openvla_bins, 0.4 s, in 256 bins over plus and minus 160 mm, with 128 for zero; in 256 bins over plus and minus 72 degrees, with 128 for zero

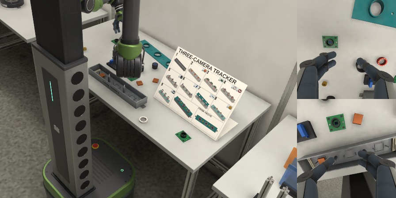R -152 -156 1785, -8 77 63, 58 55 -60, 57, tips 0 -38 145, 12 36 146, -12 36 146. L -175 -418 2093, -7 77 64, 65 52 -55, 50, tips 0 34 146, 12 -33 147, -12 -33 147. Base. Camera 1123, 8 -77 -63

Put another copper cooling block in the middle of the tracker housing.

128 127 130 128 128 128 116 128 128 128 128 128 128 128 128 128 128 128 130 128 128 128 103 128 128 128 128 128 128 128 128 128 128 128 128
